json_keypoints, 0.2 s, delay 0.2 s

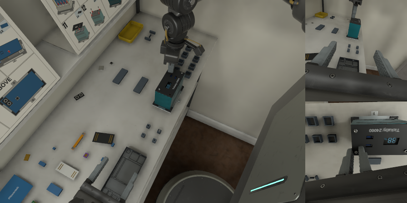R 459 -274 964, 0 -1 -100, -33 94 -1, 13. L 381 135 983, 12 -98 -14, -99 -12 0, 84. Base. Camera 239 205 1585, 27 -43 -86, -83 -56 2
{"right": {"points": [458.4, -273.1, 1084.0, 464.1, -289.8, 964.2, 453.3, -258.7, 963.9]}, "left": {"points": [367.6, 253.1, 999.4, 329.9, 129.0, 983.3, 433.0, 141.2, 982.9]}, "base": [0.0, 0.0, 0.000]}

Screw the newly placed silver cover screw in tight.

{"right": {"points": [457.6, -273.5, 1084.6, 470.4, -285.4, 964.8, 446.1, -263.2, 964.5]}, "left": {"points": [367.7, 253.1, 999.5, 330.0, 129.0, 983.3, 433.1, 141.2, 982.9]}, "base": [-0.1, 0.0, 0.000]}
